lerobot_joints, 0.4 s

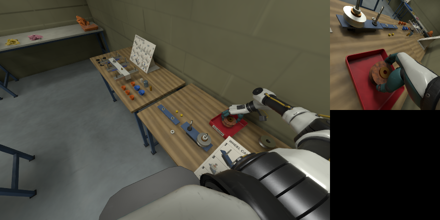R joints -13 75 67 120 -64 -85, 304 -601 65, 0 0 -100, 68 74 0, 66, tips 14 4 125, 24 87 125, 6 84 126, -11 43 56, -22 42 51. Torso joints 443. Base. Head -22 50. Camera 63 -38 692, 60 -24 -77, -37 -93 -1
{"j1.pos": -12.6, "j2.pos": 75.1, "j3.pos": 67.2, "j4.pos": 119.8, "j5.pos": -64.4, "j6.pos": -85.3, "grip.pos": 69, "thumb_x.pos": 14.4, "thumb_y.pos": 4.4, "thumb_z.pos": 124.6, "index_x.pos": 24.0, "index_y.pos": 87.4, "index_z.pos": 125.5, "middle_x.pos": 6.4, "middle_y.pos": 83.9, "middle_z.pos": 125.5, "ring_x.pos": -10.5, "ring_y.pos": 42.7, "ring_z.pos": 55.8, "little_x.pos": -21.8, "little_y.pos": 41.7, "little_z.pos": 51.2, "t1.pos": 443.3, "forward.pos": 0.0, "left.pos": 0.0, "turn_left.pos": 0.0, "pan.pos": -22.0, "tilt.pos": 50.0}

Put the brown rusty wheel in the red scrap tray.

{"j1.pos": -8.2, "j2.pos": 70.3, "j3.pos": 64.3, "j4.pos": 114.1, "j5.pos": -66.6, "j6.pos": -85.8, "grip.pos": 54, "thumb_x.pos": 16.8, "thumb_y.pos": 39.5, "thumb_z.pos": 120.6, "index_x.pos": 21.7, "index_y.pos": 69.3, "index_z.pos": 124.5, "middle_x.pos": 5.8, "middle_y.pos": 66.6, "middle_z.pos": 121.4, "ring_x.pos": -10.7, "ring_y.pos": 43.0, "ring_z.pos": 55.4, "little_x.pos": -21.0, "little_y.pos": 40.8, "little_z.pos": 52.0, "t1.pos": 443.5, "forward.pos": -0.1, "left.pos": -0.1, "turn_left.pos": 0.0, "pan.pos": -22.0, "tilt.pos": 50.0}
